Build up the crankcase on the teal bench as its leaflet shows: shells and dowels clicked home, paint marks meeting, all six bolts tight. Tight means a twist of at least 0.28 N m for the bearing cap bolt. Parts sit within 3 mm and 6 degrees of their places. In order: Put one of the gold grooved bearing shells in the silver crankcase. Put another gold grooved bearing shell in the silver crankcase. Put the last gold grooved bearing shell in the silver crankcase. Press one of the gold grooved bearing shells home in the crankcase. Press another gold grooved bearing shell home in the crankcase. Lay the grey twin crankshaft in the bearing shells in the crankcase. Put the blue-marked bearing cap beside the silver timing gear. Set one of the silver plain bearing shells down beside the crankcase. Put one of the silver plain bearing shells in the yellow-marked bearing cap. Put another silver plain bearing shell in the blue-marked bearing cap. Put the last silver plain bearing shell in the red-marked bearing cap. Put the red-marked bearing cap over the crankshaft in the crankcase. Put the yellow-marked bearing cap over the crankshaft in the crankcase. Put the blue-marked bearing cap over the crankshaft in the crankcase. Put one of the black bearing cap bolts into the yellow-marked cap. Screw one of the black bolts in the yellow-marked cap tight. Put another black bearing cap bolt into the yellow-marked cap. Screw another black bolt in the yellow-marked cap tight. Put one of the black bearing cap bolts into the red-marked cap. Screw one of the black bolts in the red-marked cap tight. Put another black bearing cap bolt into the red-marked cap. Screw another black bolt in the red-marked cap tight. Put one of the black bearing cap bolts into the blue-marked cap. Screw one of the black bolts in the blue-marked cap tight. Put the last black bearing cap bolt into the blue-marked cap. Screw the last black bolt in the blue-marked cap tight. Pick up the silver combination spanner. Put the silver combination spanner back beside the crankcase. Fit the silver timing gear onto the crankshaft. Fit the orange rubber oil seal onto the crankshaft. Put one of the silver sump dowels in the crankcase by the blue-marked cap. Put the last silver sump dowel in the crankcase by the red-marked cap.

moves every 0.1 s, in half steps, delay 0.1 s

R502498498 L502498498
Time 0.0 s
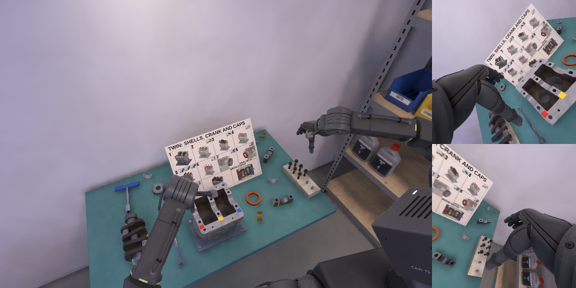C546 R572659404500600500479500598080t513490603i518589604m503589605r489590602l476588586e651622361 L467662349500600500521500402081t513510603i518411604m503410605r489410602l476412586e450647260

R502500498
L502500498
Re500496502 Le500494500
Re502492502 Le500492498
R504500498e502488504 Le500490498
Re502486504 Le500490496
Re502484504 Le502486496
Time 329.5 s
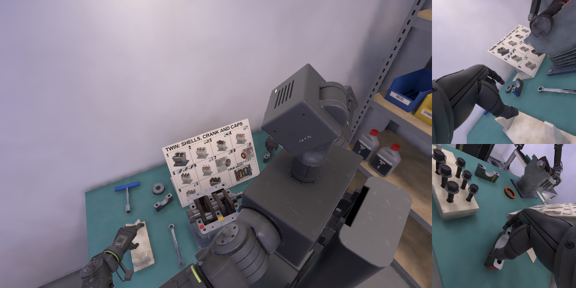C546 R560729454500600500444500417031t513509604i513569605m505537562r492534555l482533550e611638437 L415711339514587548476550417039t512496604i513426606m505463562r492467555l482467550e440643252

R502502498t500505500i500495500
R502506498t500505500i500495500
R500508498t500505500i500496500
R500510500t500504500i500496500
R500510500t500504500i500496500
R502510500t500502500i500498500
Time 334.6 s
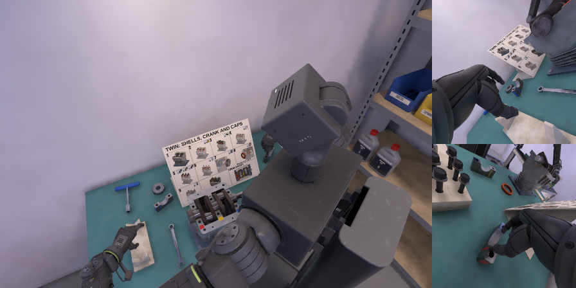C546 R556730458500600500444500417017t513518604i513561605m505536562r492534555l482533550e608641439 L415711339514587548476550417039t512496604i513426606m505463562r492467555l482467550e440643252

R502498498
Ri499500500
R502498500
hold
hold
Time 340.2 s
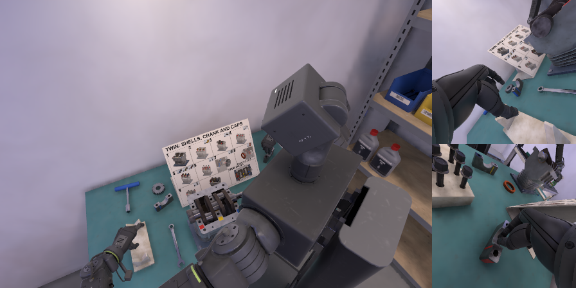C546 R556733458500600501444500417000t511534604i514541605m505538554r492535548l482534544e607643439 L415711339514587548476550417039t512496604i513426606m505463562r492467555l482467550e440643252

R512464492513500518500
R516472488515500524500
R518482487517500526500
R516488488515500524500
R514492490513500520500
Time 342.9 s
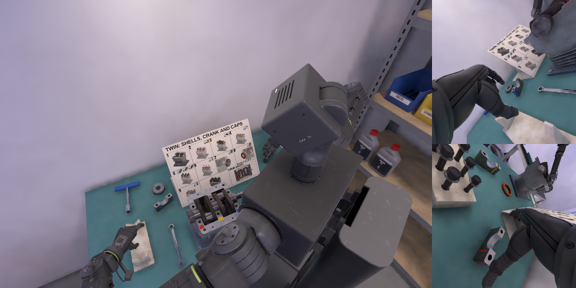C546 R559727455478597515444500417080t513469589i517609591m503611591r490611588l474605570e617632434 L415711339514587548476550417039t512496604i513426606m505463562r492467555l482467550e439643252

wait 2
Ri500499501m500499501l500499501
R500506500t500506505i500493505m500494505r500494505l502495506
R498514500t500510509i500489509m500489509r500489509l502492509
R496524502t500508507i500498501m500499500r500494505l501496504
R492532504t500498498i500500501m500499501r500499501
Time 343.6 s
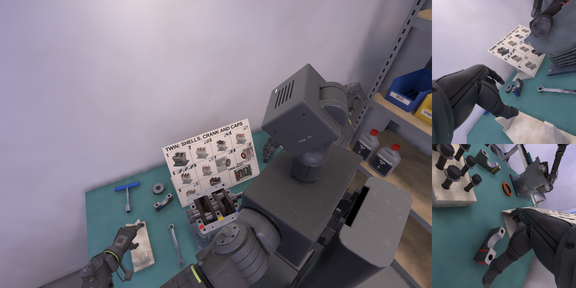C546 R559727456478597515444500417080t513474594i517604594m503605595r490606592l475601575e617633434 L415711339514587548476550417039t512496604i513426606m505463562r492467555l482467550e439643252

R490536504t500498498i500497502m500496502r500497502l501498502
R492538506m500496504
R492536504t500502502m500496503l500499501
R494532504t500503502
R496524502t500504503
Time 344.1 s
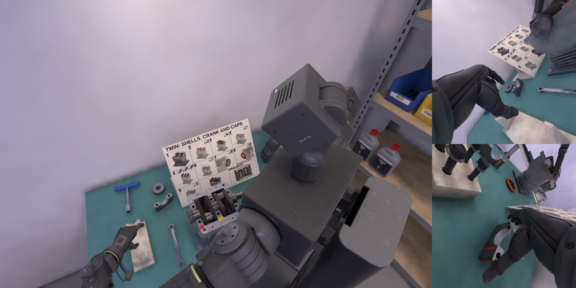C546 R557735457478597514444500417080t513475595i517600598m503601599r490600596l477597579e613639436 L415711339514587548476550417039t512496604i513426606m505463562r492467555l482467550e439643252

R498516502t500511504i500493503m500496501
Rt500501500i500499500m500499500
Rt501499500
R500502498t500497499m500502500
hold
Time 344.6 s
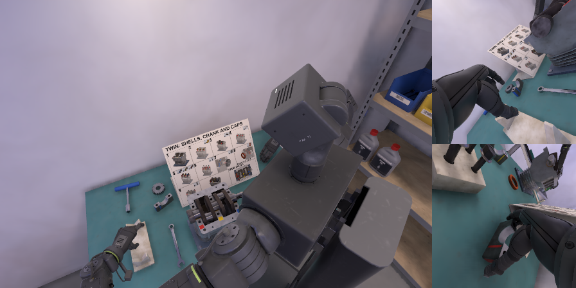C546 R556738457478597514444500417080t513480598i517598598m503598599r490600597l476597579e612641436 L415710339514587548476550417039t512496604i513426606m505463562r492467555l482467550e440643252

Rt499500500
hold
Rt500505503i500497503m500494504r500494504l500495504
Rt500499500i500491506m500488506r500488506l500490507
Rt500499500i500489507m500487505r500487505l500490507
Ri500499500m500487502r500488502l500491506
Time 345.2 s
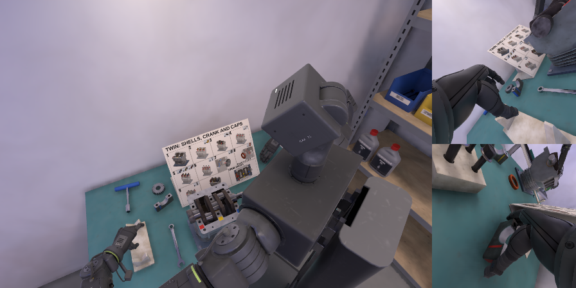C546 R556738457478597515444500417080t512480598i518597600m503594603r490594600l476592583e611641436 L415711339514587548476550417039t512496604i513426606m505463562r492467555l482467550e439643252

Rt500514505i500496501m500500499r500499500l500498501
Rt501529508i499491502m501498500
Rt501539506i499484503m501493501r500504500
Rt501532504i498488502m501488501r501492502
Rt500531502i499491502m501478502l500498501
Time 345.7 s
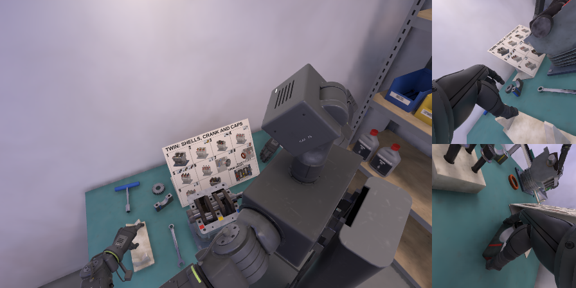C546 R556738458479597515444500417080t513492603i518582607m502593604r489592601l476586586e612641436 L415710339514587548476550417039t512496604i513426606m505463562r492467555l482467550e439643252

Rt499529501i498497501m502475502r502487503l501497502
Ri498499500
Rt498528501i498500500
Rt497526501i498501499m503476501
Rt496524501i498502499m503476501r503487503
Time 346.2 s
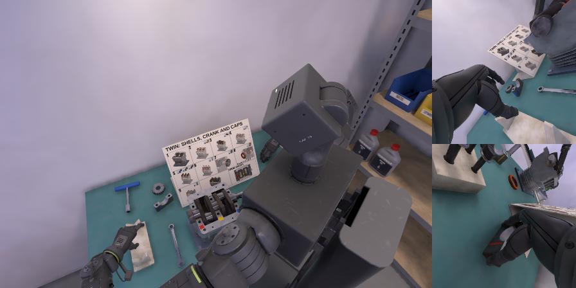C546 R556738458479597515444500417078t514494604i518577608m501593604r488592601l477583588e612641436 L415711339514587548476550417039t512496604i513426606m505463562r492467555l482467550e439643252

Rt496523501m503477502
Rt495523501m503475502r504486503
R500500498t495526501i498501500m504473502r504485504
R500498498t494528500i498500500m504472501r504484504
R500494498r504483504
R500492496r504482504
R500488496t494527500m503471501r503481504
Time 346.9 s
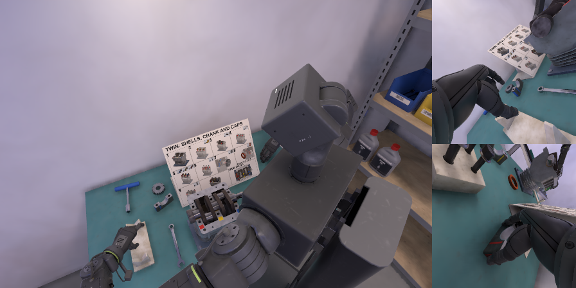C546 R556738457479597514444500417078t514495604i518578607m502595604r489594600l477583588e612641436 L415711339514587548476550417039t512496604i513426606m505463562r492467555l482467550e439643252

R500486498
hold
R502490500t492527500i497499500m504472502r504480504
R502492498
R502492498m504470501r504479504
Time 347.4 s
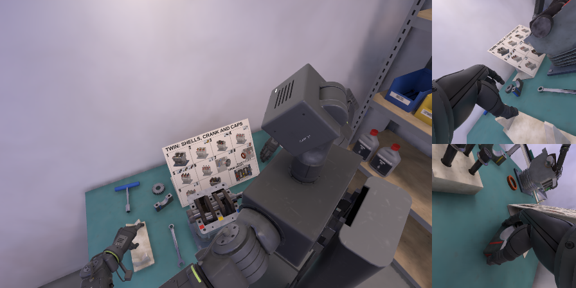C546 R556736457478597515444500417079t513495604i518578607m502595604r489594600l477583588e612640436 L415710339514587548476550417039t512496604i513426606m505463562r492467555l482467550e440643252

hold
Rt492526500m503469501
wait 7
L502498498
R500488498e498490502 L502490498e500492502
R500476498e498476502 L500478498e500478502
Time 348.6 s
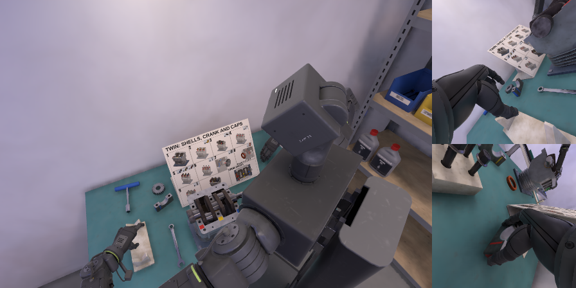C546 R556736457478597515444500417079t513495604i518578607m503595604r489594600l477583588e613640436 L415710339514587548476550417039t512496604i513426606m505463562r492467555l482467550e440643252

R502460498e498462502 L500462498e498464502
R502446498e502450500 L500448498e500454500
R502432498e506442498 L502436498e500444496
R502436498e504444498 L502440498e500446498
R502442498t493525500m503468501r502479504e502446500 L502444498e500448500
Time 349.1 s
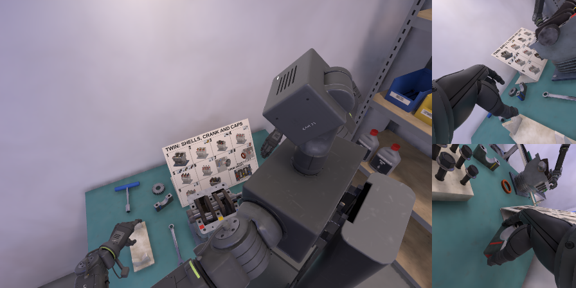C546 R556727457479597515444500417079t513495604i518578607m503595604r489594600l477583588e613632436 L415701339514587548476550417039t512496604i513426606m505463562r492467555l482467550e440636252

R500446498e500450500 L500448498e500450502
R500444498e500448500 L500446498e500448502
R500442498e500444500 L502444498e500446502
R502440498e498442500 L502444498e500444502
R502438498e500440500 L502440498e500442502
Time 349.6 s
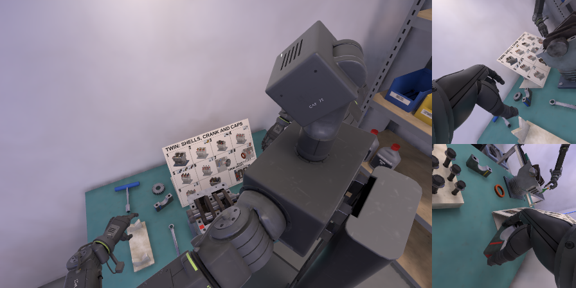C546 R556715457479597514444500417079t513495604i518578607m503595604r489594600l477583588e613621436 L415690339514587548476550417039t512496604i513426606m505463562r492467555l482467550e440625251

R502438498e500442500 L502442498e498442502
R502442498e500444500 L502444498e498446502
R500444498e500448500 L502448498e500448502
R500442498e498446500 L500444498e500448502
R502440498t494525500m503469501e498442500 L500442498e500444502
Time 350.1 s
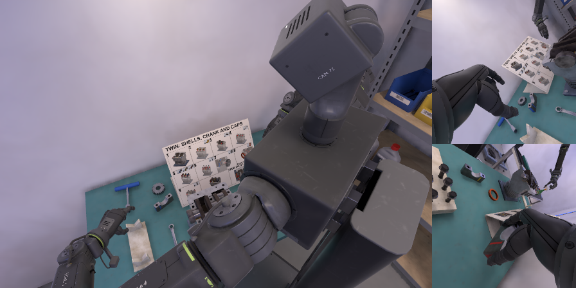C546 R556704457478597515444500417079t513495604i518578607m503595604r489594600l477583588e613609436 L415678339514587548476550417039t512496604i513426606m505463562r492467555l482467550e440613251

R502440498e498442502 L500442498e498444502
R502448498e498448502 L502450498e498448502
R502458498e496460502 L502462498e498458504
Re496474500 L502476498e498472506
hold
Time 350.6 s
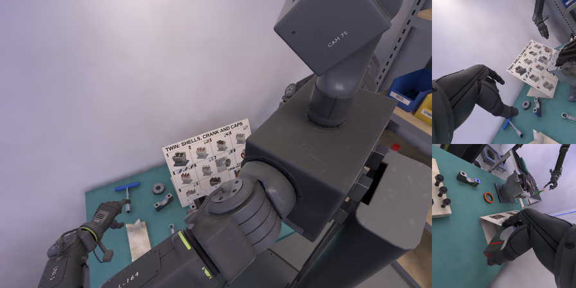C546 R556694457478597515444500417079t513495604i518578607m502595604r489594600l477583588e613598436 L415668339514587548476550417039t512496604i513426606m505463562r492467555l482467550e440602252

hold
R500494498
hold
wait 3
Lt500502500i501497500m499500506
Lt500507500i503491500m499496521
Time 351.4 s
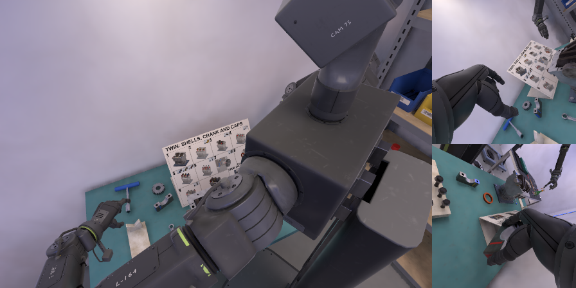C546 R556693458478597515444500417079t513495604i518578607m502595604r489594600l477583588e612597436 L415668339514587548476550417039t512496604i513426606m505463562r492467555l482467550e439600252

Lt500511499i505488499m499475537
Lt500511499i505491499m499456535
Lt500508499i504494499m499458521
Lm502472504
Lm502485500
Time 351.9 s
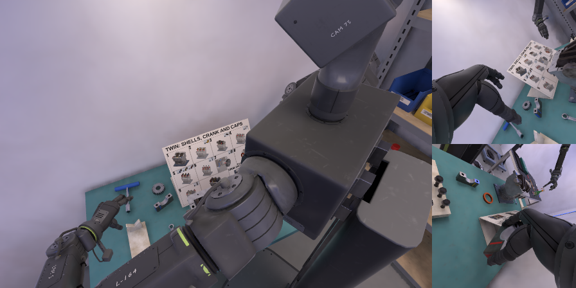C546 R556693458478597515444500417079t513495604i518578607m502595604r489594600l477583588e612597436 L415668339514587548476550417078t512509603i519412605m503425606r492467555l482467550e439600252

hold
hold
R494490488498506500500 L502494502t500492501i500504501m500505500
R485482476496512496500 L506488508502502498500t500486501i500509501m500511500
R475472463494522492500 L509480518502504498500t500485501i500513501m500511500
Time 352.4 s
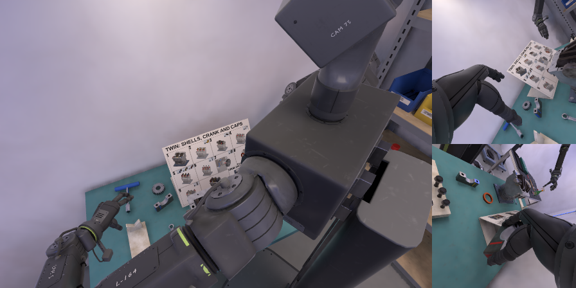C546 R556693457479597514443500418079t513495604i518578607m502595604r489594600l477583588e612597436 L415667339514587548476550417081t512509604i519412605m505412606r492467555l482467550e439600252

R465466451490530490500 L511474526504506498500t500488500i501511500m500511500
R458462447488536492500 L513470530504506496500t500489500i501510500m500511500
R452462445486538494500 L515470532504506496500t500493500i500510500m500511500
R450464445486538494500 L515468532504506496500i499500500m500501500
R448466446484538496500 L515468532504506496500t501492499i500501499m500502499r500500499l500500499
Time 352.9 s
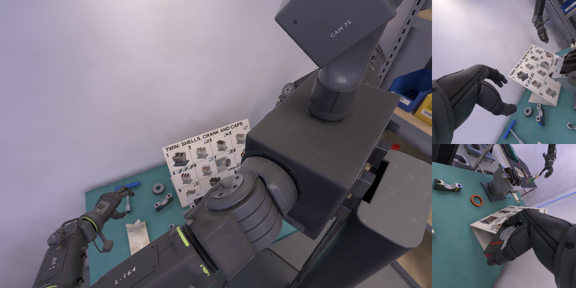C546 R550688449487598512429499429079t513495604i518578607m502595604r489594600l477583588e615592435 L417663344517586549475552418049t512490605i520429606m505429606r492467555l482467550e438600254

R446466448484540500500 L515466530504506496500t500501500r500499500l500500501
R444464450484540502500 L517466530504506498500t500498500i500504500m500504500l500499500
R443464452482538505500 L517466530504508498500t500502500i500502500m500502500r500500501l500500501
R441464452480538507500 L517466530504508498500t500498500
R441466454480536509500 L517466528504508496500t500501500i500502500m500501500
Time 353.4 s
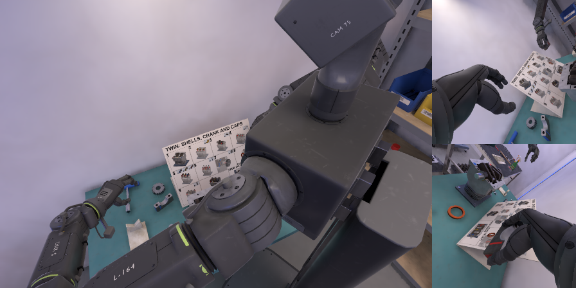C546 R538681438491600504411493454079t513495604i518578607m502595604r489593600l477583588e616591435 L420656351522584550472554421040t513486604i520433605m505434605r492466555l482467550e437599256

R441466456478536511500 L517466528504506496500
R439466458478534511500 L517464526504506498500
R439468458476534513500 L519464525502506498500
R439468460476532515500 L521464525502508498500
R439468462474532515500 L521464525502508498500
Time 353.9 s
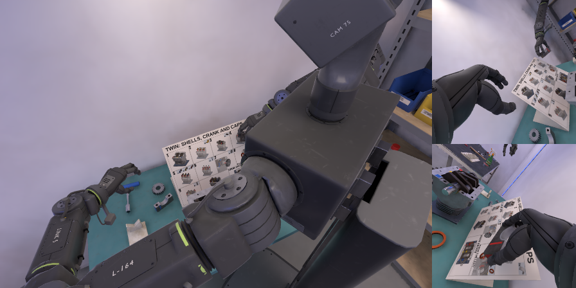C546 R525675429484598492403483480079t513495604i518578607m502595604r489593601l477583588e614593436 L423649357526582551469557424039t513487604i520435605m505434605r492466556l482467550e435599258

R439468464474530517500 L521464523502508498500
R439468464473528519500 L521462523502506498500
R439468464473526519500 L521464521502506498500
R441470466471524519500 L523462521502506500500
R443470470471524521500 L523464521502508500500
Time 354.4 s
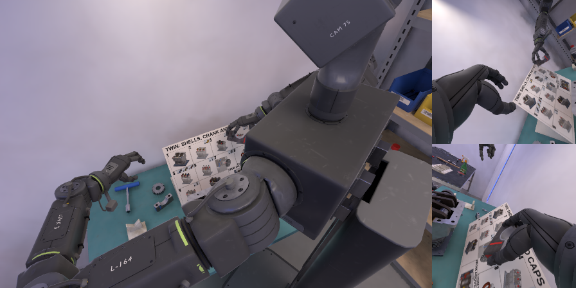C546 R512669421470593479404471505078t513495604i517578607m502595604r489593601l477583588e611599437 L427642363530581550466558426039t513487604i520435605m505434605r492466556l482467550e434598261

R445470474469524521500 L523462521502508500500
R445470476469522521500 L521462521502508498500
R447472476469520521500 L523462521502508498500
R449472475469518523500 L523462519502508500500
R451472475469518523500 L525462519
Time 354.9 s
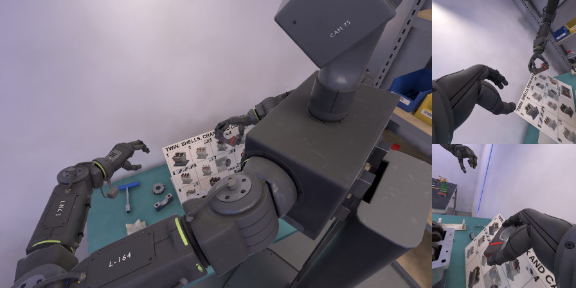C546 R500663416456583466411462525078t513495604i517578607m502595604r489593601l477583588e610613432 L431635367533581549463559428039t513487604i520435605m505434605r492466556l482467550e432596264

R453470477467516523500 L527462519500506500500
R453470477467514523500 L527462519500508500500
R455468477467512523500t496525500i499499500m502468501 L527462517500508502500
R457470475467510523500 L527462517500508502500
R459468475465508523500 L526462515500506502500
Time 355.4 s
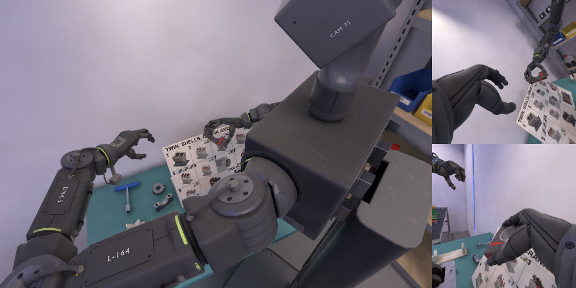C546 R488657410438563454422457546078t512495604i517578607m502595604r489593601l477583588e606628425 L436627372535581547459559430039t513487604i520435605m505434605r492466556l482467550e431594267

R461468475465508523500m503471502 L528462513500506502500
R465468477465506523500t495524500m503473502 L528460513500506502500
R469470477465504523500 L528460513500508502500
R471470479465502523500t495522500i499500500m503470501 L528460513500508502500
R473472481465502523500 L528460513500506502500
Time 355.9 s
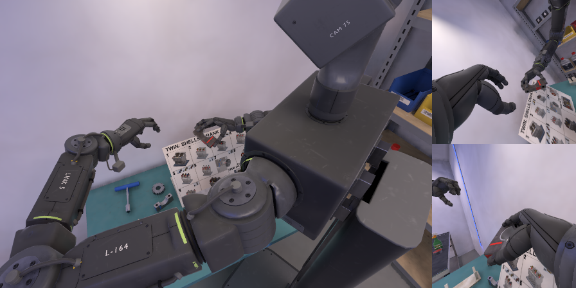C546 R480651406428542445431458559078t512495604i517578607m502595604r489593601l477583588e601637418 L441620375536581546455558432039t513487604i520435605m505434605r492466556l482467550e430591269

R475470481465502523500 L530462513500506502500
R477472481465500523500e470526485 L532462511500506502500
R479470481465498525500 L532462511500506502500
R481470481465496525500 L532460511500506504500
R483470482465496523500 L532460509500506504500
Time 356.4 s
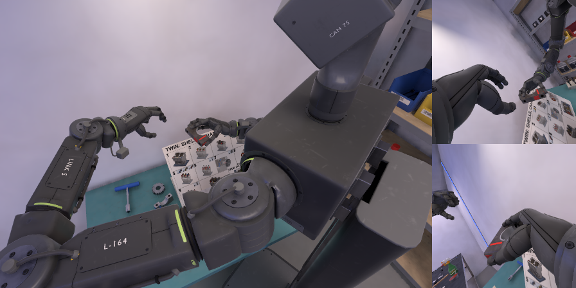C546 R473644401423511438438465570078t512495604i517578607m502595604r488593601l477583588e595643415 L447611378537582544451557434039t513487604i520435605m505434605r492466556l482467550e429589272

R485472480465494523500 L532462509500506504500
R487474482467492523500 L534466509500506504500
R489474482467492523500 L536474511498506504500
R491476482467490523500 L532494513
R493476482467490523500 L526514515
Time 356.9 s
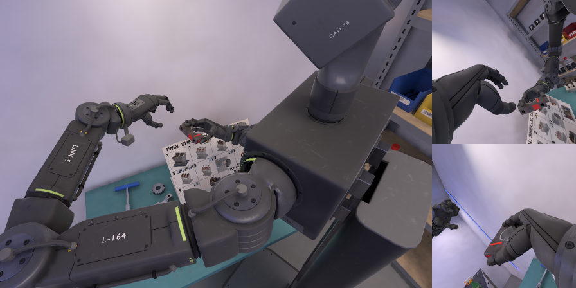C546 R470637397426483435440473575078t512495604i517578607m502595604r489593601l477583588e589645415 L454604380536583542446555436039t513487604i520435605m505434605r492466556l482467550e428585275

R495476482467488523500 L523530517
R496476484467488521500 L521536517e497508520
R498476484467486521500 L521540517
R500478484469486523500 L522540515
R502480486473486521500 L520536515
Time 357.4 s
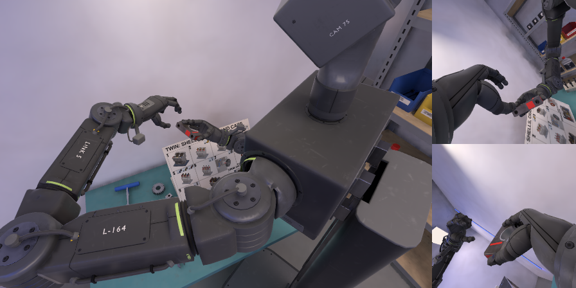C546 R469632394436456437437482576078t512495604i517578607m502595604r489593601l477583588e582646414 L458610384536584541445554436039t513487604i520435605m505434605r492466556l482467550e427586279

R502482488477488519500 L518530513
R502486490480490515500 L514522510
R502488492486492510500 L510516508
hold
R504494496496498502500
